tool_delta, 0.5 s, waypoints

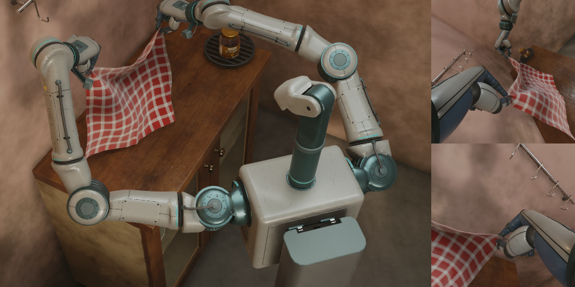R -138 1148 1306, -37 91 18, -71 -40 58, 0, tips 17 42 121, 21 56 121, 5 30 75, -8 26 70, -18 29 63. L -304 1082 1078, -14 95 28, -49 18 -86, 0, tips 15 -41 123, 17 -54 121, 7 -33 71, -8 -29 64, -17 -31 56. Camera 2358, 1 79 61, 100 -1 0

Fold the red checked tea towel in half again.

R500522475492487494500t500505498i500498499m500500499r500500499l501500501 L493521509497496502501t503475487i504520491m500501499r500500499l501500501
